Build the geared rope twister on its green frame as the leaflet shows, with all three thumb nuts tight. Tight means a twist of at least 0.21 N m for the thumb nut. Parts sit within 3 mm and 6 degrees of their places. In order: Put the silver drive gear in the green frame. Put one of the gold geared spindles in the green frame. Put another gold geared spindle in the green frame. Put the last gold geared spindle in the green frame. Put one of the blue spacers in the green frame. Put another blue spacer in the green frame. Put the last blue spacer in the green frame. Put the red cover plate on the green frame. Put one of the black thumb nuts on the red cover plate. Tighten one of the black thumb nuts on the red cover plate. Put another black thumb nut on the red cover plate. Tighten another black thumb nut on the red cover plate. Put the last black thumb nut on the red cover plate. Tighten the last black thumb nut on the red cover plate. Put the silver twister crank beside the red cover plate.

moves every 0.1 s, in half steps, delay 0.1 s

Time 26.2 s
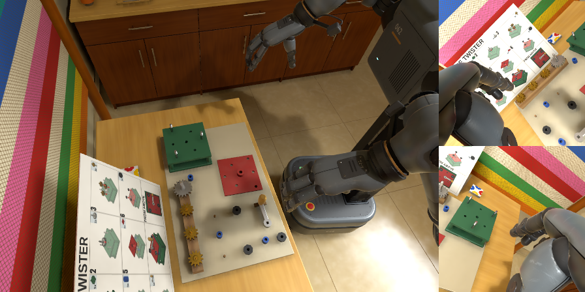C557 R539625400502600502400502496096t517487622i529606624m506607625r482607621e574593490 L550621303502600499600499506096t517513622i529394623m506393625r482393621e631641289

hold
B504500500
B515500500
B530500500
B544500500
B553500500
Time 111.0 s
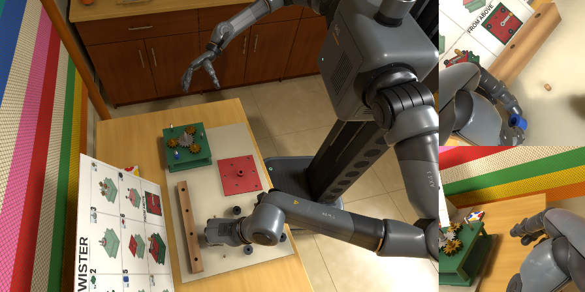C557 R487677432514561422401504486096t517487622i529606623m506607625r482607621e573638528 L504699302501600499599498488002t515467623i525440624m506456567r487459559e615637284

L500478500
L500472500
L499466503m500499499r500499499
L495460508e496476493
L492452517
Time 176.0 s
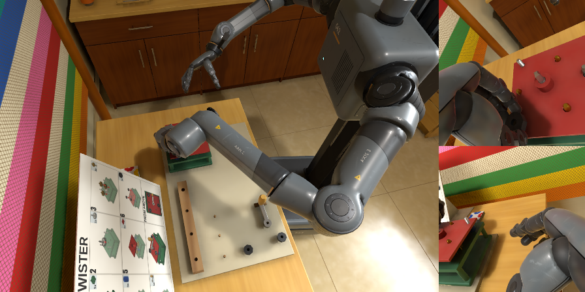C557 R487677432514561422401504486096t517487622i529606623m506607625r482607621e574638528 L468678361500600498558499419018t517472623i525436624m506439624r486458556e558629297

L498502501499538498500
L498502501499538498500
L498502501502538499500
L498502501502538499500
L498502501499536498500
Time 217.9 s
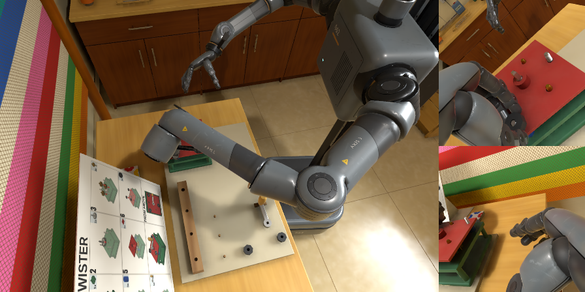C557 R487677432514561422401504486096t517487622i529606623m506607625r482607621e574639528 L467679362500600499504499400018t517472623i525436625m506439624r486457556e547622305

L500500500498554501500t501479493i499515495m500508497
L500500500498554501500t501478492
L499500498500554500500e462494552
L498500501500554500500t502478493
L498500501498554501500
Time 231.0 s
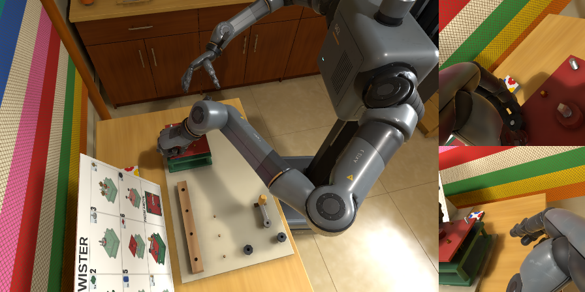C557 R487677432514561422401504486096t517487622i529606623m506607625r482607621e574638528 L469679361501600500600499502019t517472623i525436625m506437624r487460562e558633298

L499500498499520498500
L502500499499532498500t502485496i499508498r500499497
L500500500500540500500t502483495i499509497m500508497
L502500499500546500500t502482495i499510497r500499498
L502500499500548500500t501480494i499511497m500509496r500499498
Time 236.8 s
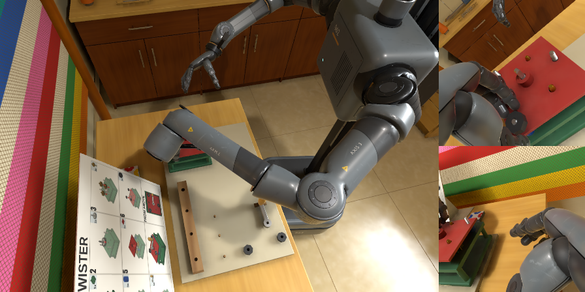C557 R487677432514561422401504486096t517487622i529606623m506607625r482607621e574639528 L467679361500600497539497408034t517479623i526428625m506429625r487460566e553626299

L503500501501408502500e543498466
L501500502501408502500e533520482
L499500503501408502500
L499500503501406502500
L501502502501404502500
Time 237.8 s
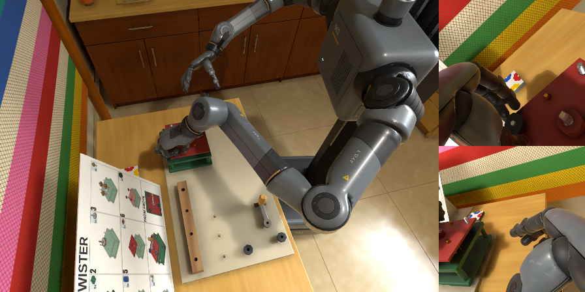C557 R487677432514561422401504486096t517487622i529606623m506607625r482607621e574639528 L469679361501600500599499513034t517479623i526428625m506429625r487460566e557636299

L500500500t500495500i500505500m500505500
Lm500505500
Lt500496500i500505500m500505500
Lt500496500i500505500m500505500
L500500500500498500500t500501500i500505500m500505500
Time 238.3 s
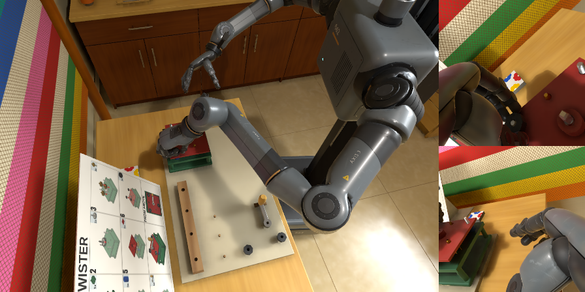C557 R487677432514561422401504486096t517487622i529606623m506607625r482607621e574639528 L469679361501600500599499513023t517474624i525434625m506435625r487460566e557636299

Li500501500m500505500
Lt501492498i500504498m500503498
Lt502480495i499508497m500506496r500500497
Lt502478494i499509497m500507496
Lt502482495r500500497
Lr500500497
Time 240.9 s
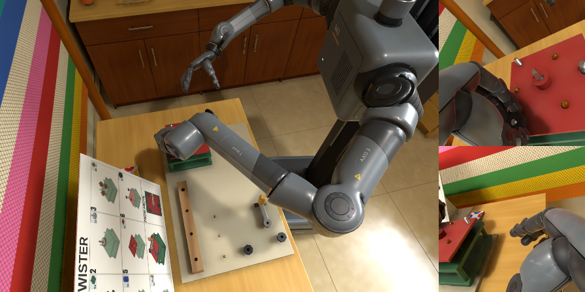C557 R487677432514561422401504486096t517487622i529606623m506607625r482607621e574639528 L468679361500600499561499421017t520471623i525436624m506438624r486457556e558627296

L501500502500508500500t496474490i499515495m500511495
L501500502500516500500t496472489
L501500502500522500500i499516495m500512495e488494507
L501498502500526500500
L501500502500528500500
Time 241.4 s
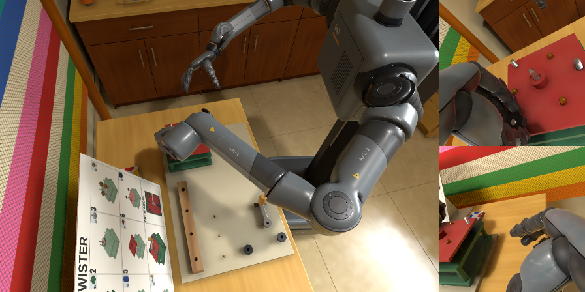C557 R487677432514561422401504486096t517487622i529606623m506607625r482607621e574638528 L468679361500600499552499414017t520471623i525436625m506438624r486457556e556627297

L501500502500528500500
L500500500500524500500
L500500500499518498500
L500500500499512498500t495472489i499514495m500512494
hold
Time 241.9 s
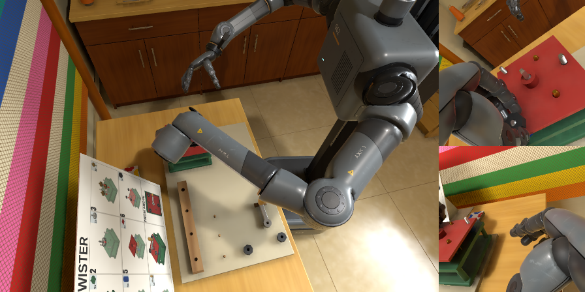C557 R487677432514561422401504486096t517487622i529606623m506607625r482607621e574638528 L468679361500600499534499406017t520471623i525437625m506438624r486457556e553628300

hold
L498500501498506501500
L498500501498512501500t494472489
L498500501500518500500
L497500499500522500500
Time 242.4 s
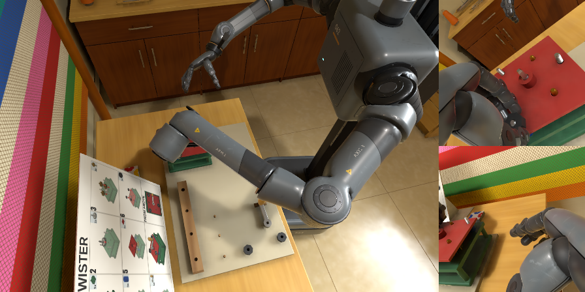C557 R487677432514561422401504486096t517487622i529606623m506607625r482607621e574638528 L468679361500600498529498404017t520471623i525437624m506438624r486457556e552628301

L497500499500524500500
L497500499500526500500t493472489
L497498499500526500500
L497500499500526500500
L497500499500522500500t492472488m500512495
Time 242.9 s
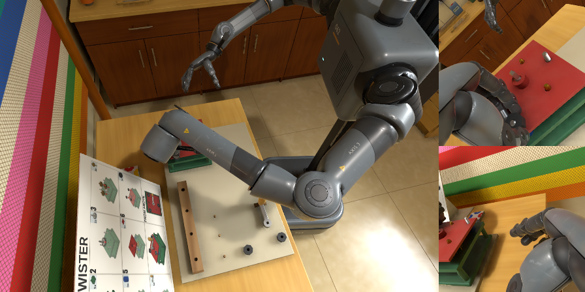C557 R487677432514561422401504486096t517487622i529606623m506607625r482607621e574638528 L467679362500600499508499400017t520471623i525437624m506438624r486457556e548629305

L497500499500516500500
L498500501500510500500
hold
hold
Lt496486496i500507498m500506498
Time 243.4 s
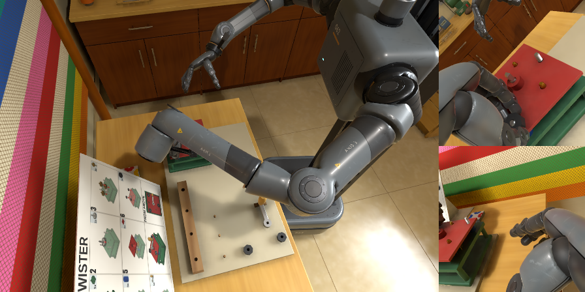C557 R487677432514561422401504486096t517487622i529606623m506607625r482607621e574638528 L468679362500600499500499400017t520471623i525437624m506438624r486457556e547629306

Lt500501500i500501500m500501500
Li500499500m500499500
L497500499t499501500i500498500m500498500
Lt498501500i500498500m500497500
Lt498502500i500497500m500497500
Lt496506500i501494500m500493500r500501504
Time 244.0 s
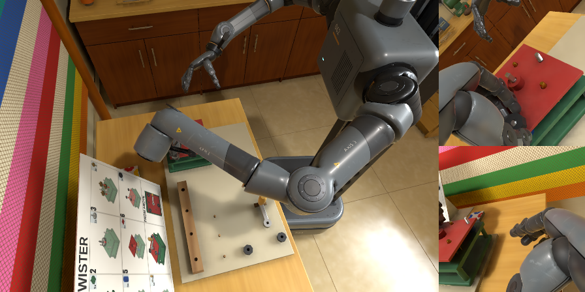C557 R487677432514561422401504486096t517487622i529606623m506607625r482607621e574638528 L467679362500600499499499400023t522474623i525434625m506435624r486457556e546629307

Lt494507500r500501505
Lt495505500r500501505
Lt498501500m500498500r500501505
Lt500498500r500501505
Lr500501504
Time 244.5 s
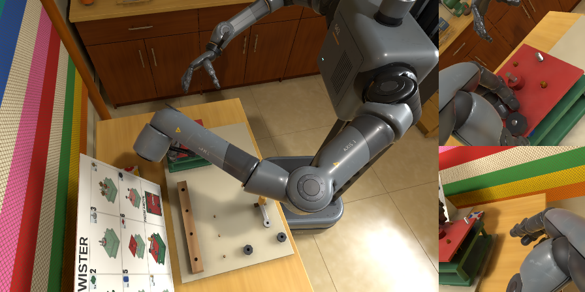C557 R487677432514561422401504486096t517487622i529606623m506607625r482607621e574638528 L467679362500600499498499400034t516479623i526428625m506429624r487459564e546629307

L502490499
L503470498
L507452493t500503500i500498500m500497500
L512444485
L522446475i500498500m500498500e520472471
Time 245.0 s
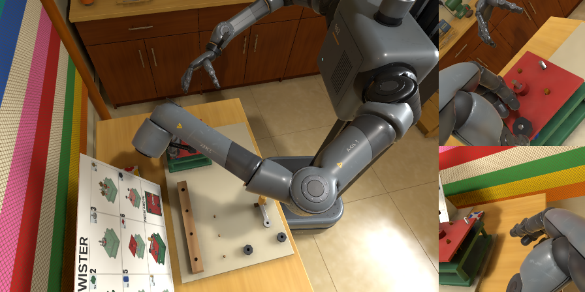C557 R487677432514561422401504486096t517487622i529606623m506607625r482607621e574638528 L469670360499600499498499400037t517480623i526427625m506426624r487460566e548626305

L532454461500498500500t500501500
L542466450500494500500
L549478442500490500500
L553488437500488500500
L554496436501486497500
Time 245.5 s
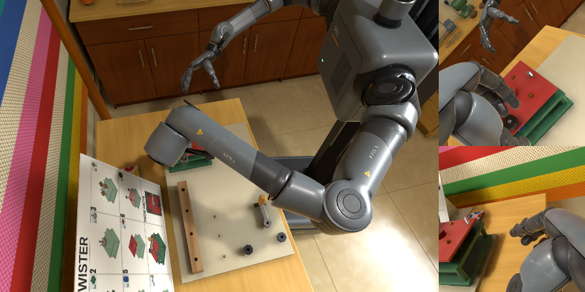C557 R487677432514561422401504486096t517487622i529606623m506607625r482607621e573639528 L480662346498600498505498400038t517481623i526426625m506426624r487460566e561620292

L552504435501484497500
L552508435500480500500e578462463
L552510435500478500500
L554514436499476498500
L554518436502476499500
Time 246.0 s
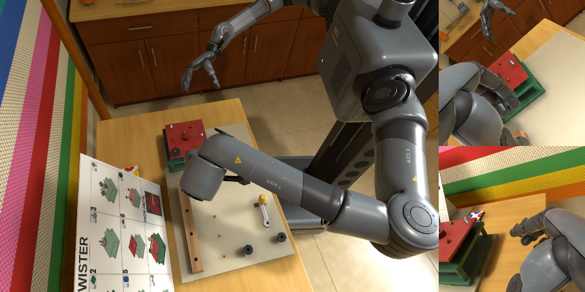C557 R487677432514561422401504486096t517487622i529606623m506607625r482607621e573639528 L494664328499600498524498403038t517481623i526426625m506426624r487460566e583609283

L554520436502476499500
L553520437500476500500
L553520437499476498500
L553520437499476498500
L551522438500474500500
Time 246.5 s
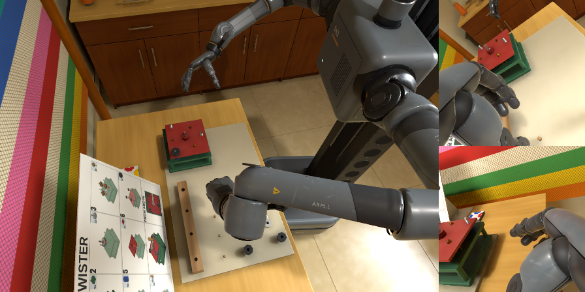C557 R487677432514561422401504486096t517487622i529606623m506607625r482607621e573639528 L509669311500600498546499411038t517481623i526426625m506426624r487460566e600591284

L550528441500478500500
L549534442500482500500
L543542448499488498500
L536550456
L527554467
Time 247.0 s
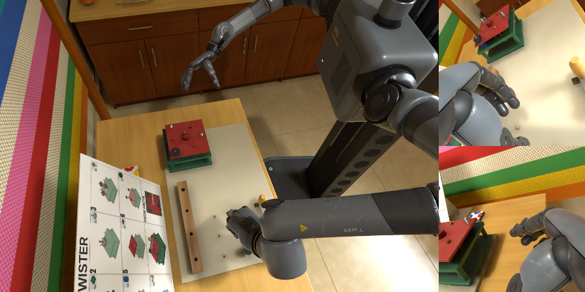C557 R487677432514561422401504486096t517487622i529606623m506607625r482607621e573639528 L521680296500600498558498419038t517481623i526426625m506426624r487460566e604583288

L519552477
L510546486500500500500
L506538494
L503526498
hold
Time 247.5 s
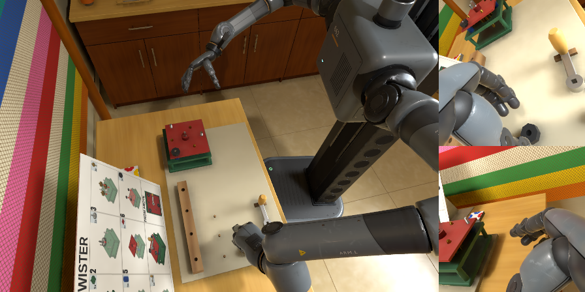C557 R487677432514561422401504486096t517487622i529606623m506607625r482607621e573639528 L524691292500600498558499419038t517481623i526426625m506426624r487460566e602588285

L500502500
hold
hold
L500504500
L500510500
L500516500
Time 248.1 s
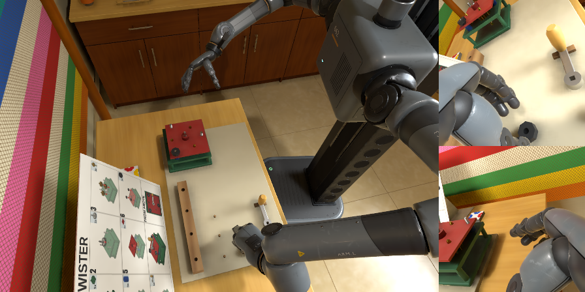C557 R487677432514561422401504486096t517487622i529606623m506607625r482607621e573639528 L524692293500600498558498419038t517481623i526426625m506426624r487460566e602589285

L501520497
L501524497
L500524500
L500520500
L500516500
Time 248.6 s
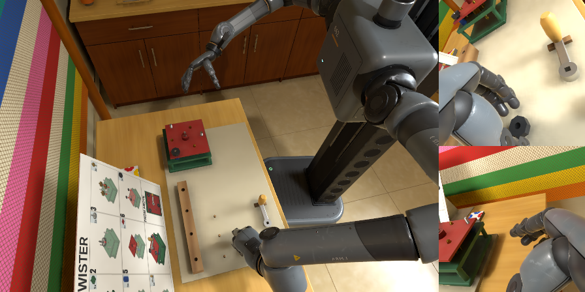C557 R487677432514561422401504486096t517487622i529606623m506607625r482607621e573639528 L524698292500600498558498419038t517481623i526426625m506426624r487460566e601593284

L500512500
L499508498
hold
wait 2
Lt500495500i500505500m500505500
hold
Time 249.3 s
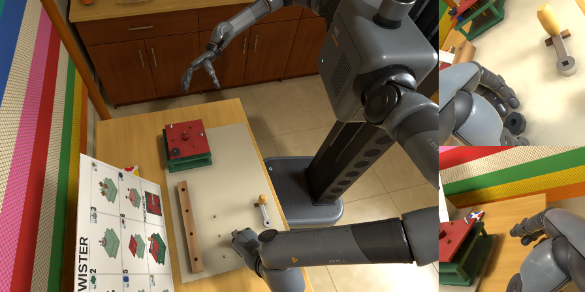C557 R487677432514561422401504486096t517487622i529606623m506607625r482607621e573639528 L523700292500600498558498419038t517481623i526426625m506426624r487460566e600595283

Lt500495500i499505500m500505500
Lt500496500i499505500m500505500
Lt500497500i499505500m500505500
Lt500496500i499506500m500505500
Lt500496500i499506500m500505500
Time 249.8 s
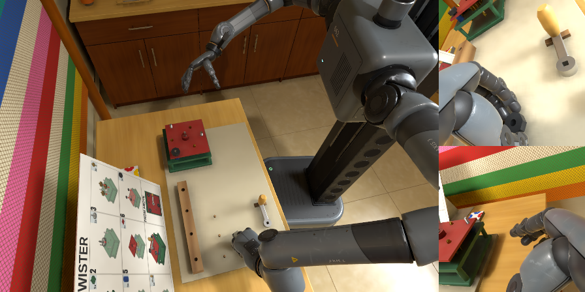C557 R487677432514561422401504486096t517487622i529606623m506607625r482607621e573639528 L523700292500600498558498419023t517474624i525434625m506434625r487460566e600595283

Lt500501500i500501500m500505500
Lt501496499i500503499m500501499
Lt501488497i500506498m500503498r500500498
Lt501485496i499507498m500504498r500500497
hold
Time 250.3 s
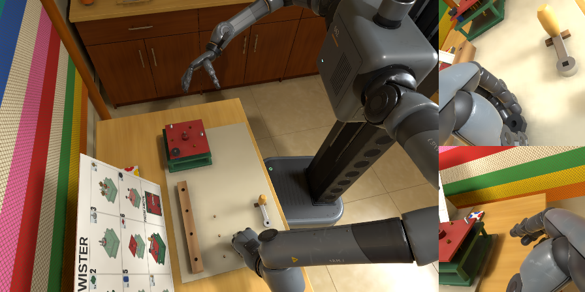C557 R487677432514561422401504486096t517487622i529606623m506607625r482607621e573639528 L523700292500600498558498419020t517473623i525436625m506437624r487460565e600595283

Li499508498m500506498r500500497
Lt502488497r500500497
hold
Lr500500497
hold
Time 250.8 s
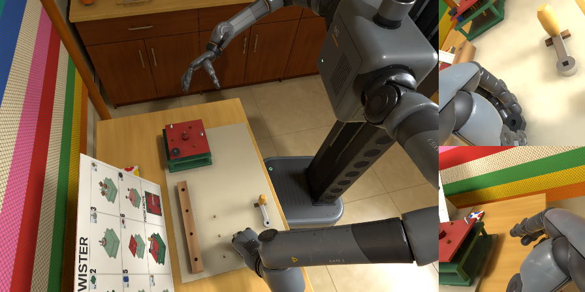C557 R487677432514561422401504486096t517487622i529606623m506607625r482607621e573639528 L523700292500600498558498419019t517472623i525436625m506437624r487460561e600595283

hold
Lr500499498
hold
hold
Lr500499499
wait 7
L500496500
L501492502
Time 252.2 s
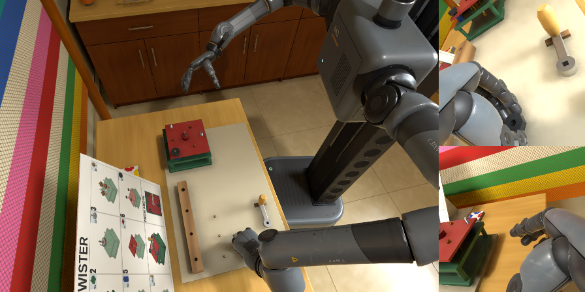C557 R487677432514561422401504486096t517487622i529606623m506607625r482607621e573639528 L523700292500600498558498419019t517472623i525436625m506437624r487458557e600595283

L501486502
L500482500
L499476498e513492502
L498470501
L490458511502494499500
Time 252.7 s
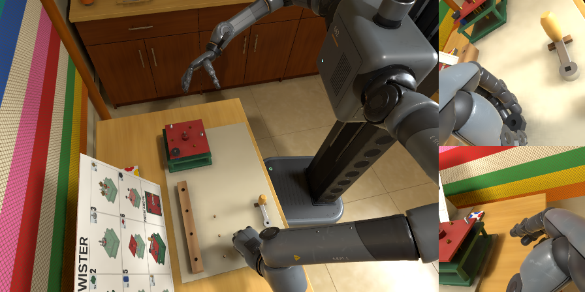C557 R487677432514561422401504486096t517487622i529606623m506607625r482607621e573639529 L523696292500600498558498419019t517472623i525436625m506437624r487458557e602592284

L483454518500486500500e523488502
L475458525500478500500
L463452535501470502500
L460456539500466500500
L458460538500466500500
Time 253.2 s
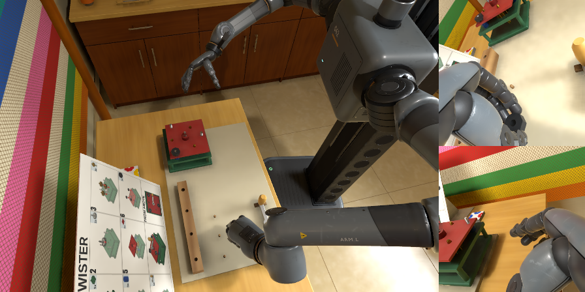C557 R487677432514561422401504486096t517487622i529606623m506607625r482607621e573639528 L517684298501600498572498431019t517472623i525437625m506437624r486458557e607589285

L454464540500466500500t501487497i499509497
L453466541500466500500t501486496
L454466543501466502500t501485496m500507497
L454468543501466502500t502483496i499510497
L455470545500464500500t502482495m500508497
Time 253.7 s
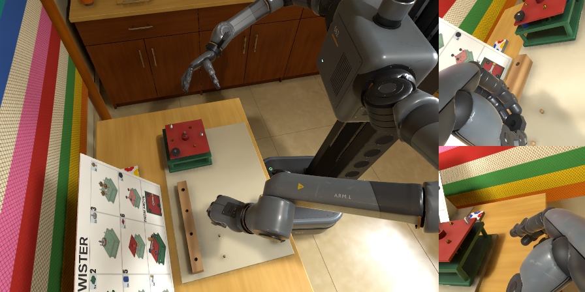C557 R487677432514561422401504486096t517487622i529606623m506607625r482607621e573639528 L506675309502600499590498456019t516472623i525437625m506437624r487458557e605589285

L456472546499464503500
L457476545499466503500
L458480547501466502500
L457482545501466502500
L460486546500466500500
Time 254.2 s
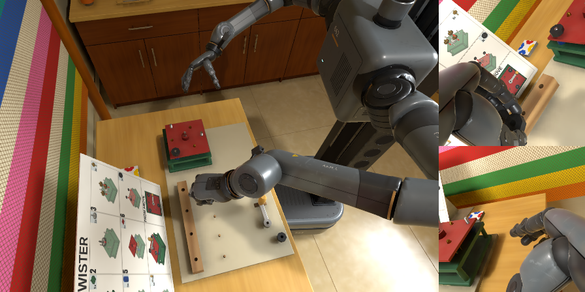C557 R487677432514561422401504486096t517487622i529606623m506607625r482607621e573639528 L495668322502600499599498487018t516472623i525437625m506437624r487458557e595595283

L460486546500466500500
L462486545500466500500e437526504
L463484546499466503500
L466486547498466501500
L467490546500466500500
